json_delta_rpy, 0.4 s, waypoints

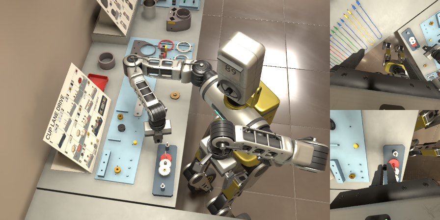R 321 -136 128, -1 0 -100, -91 42 0, 12. L 331 231 474, 0 0 -100, 0 -100 0, 110. Base. Camera 714 584 1482, -30 -50 -81, -85 52 -1

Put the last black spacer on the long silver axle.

{"right": {"position": {"x": -6.3, "y": 48.9, "z": -14.1}, "rotation": {"roll": 0.4, "pitch": -0.1, "yaw": -6.9}, "grip": 0.00}, "left": {"position": {"x": 0.1, "y": 0.2, "z": -0.3}}, "base": {"forward": -0.1, "left": 0.0, "turn_left": 0.0}}
